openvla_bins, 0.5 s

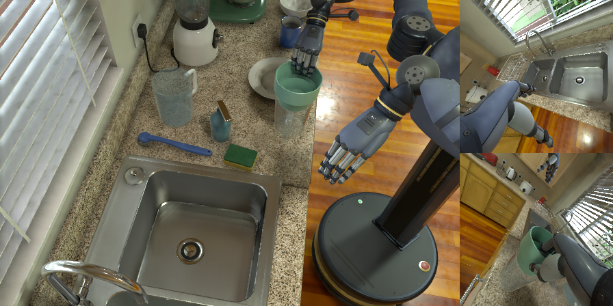R 242 -250 1300, -11 79 60, -29 55 -78, 0, tips 16 39 123, 21 53 126, 5 49 123, -13 49 122, -27 57 109. L 244 10 894, -1 58 82, 82 -46 34, 96, tips 15 12 123, 21 -106 124, 4 -106 125, -13 -107 122, -28 -104 102. Camera 2028, 1 -58 -81

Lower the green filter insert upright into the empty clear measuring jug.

129 143 148 128 128 128 1 127 127 128 128 128 128 128 128 128 128 127 128 128 128 128 128 128 128 128 128 128 255 128 128 128 128 128 128 128 128 128 128 128 128 128 128 128
